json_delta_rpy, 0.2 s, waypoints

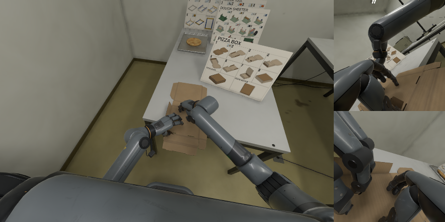R 547 -34 738, 0 1 -100, 80 60 0, 63, tips 15 6 123, 27 84 124, 6 85 124, -16 87 121. L 431 18 775, 39 -42 -82, -56 60 -57, 73, tips 17 -1 123, 28 -91 125, 6 -91 125, -17 -91 121. Base. Camera 119 10 1363, 57 9 -82, 15 -99 0

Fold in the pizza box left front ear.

{"right": {"position": {"x": -1.9, "y": -1.0, "z": -11.5}, "rotation": {"roll": 0.2, "pitch": 0.2, "yaw": -0.3}, "grip": 0.64, "thumb": {"thumb_x": 2.4, "thumb_y": 2.6, "thumb_z": 0.5}, "index": {"index_x": -0.3, "index_y": 0.5, "index_z": 0.2}, "middle": {"middle_x": 0.0, "middle_y": 0.7, "middle_z": 0.5}, "ring": {"ring_x": -0.2, "ring_y": -0.2, "ring_z": 0.0}}, "left": {"position": {"x": 19.5, "y": -1.8, "z": -0.9}, "rotation": {"roll": 0.1, "pitch": 0.0, "yaw": 3.0}, "grip": 0.75, "thumb": {"thumb_x": 0.3, "thumb_y": -1.4, "thumb_z": 0.2}, "index": {"index_x": 0.4, "index_y": -0.1, "index_z": 0.1}, "middle": {"middle_x": 0.0, "middle_y": -0.3, "middle_z": 0.0}}}
